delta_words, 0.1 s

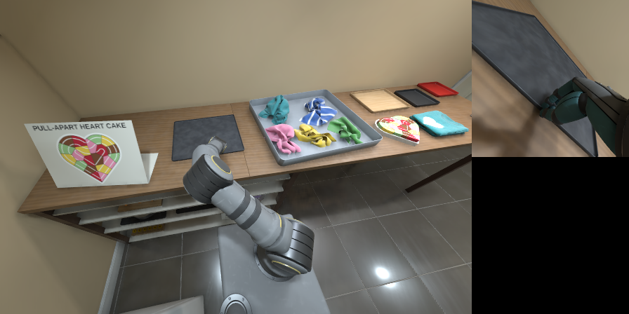R -109 663 546, -1 100 4, -17 -4 98, 0, tips 13 33 104, 18 43 105, 4 45 104. Base. Head -10 52. Camera 679, 0 79 62, 100 0 0

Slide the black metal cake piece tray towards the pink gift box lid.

R left 3 down 2 away 9 tipaway 0t503518492i499492497m500497499 B500500500
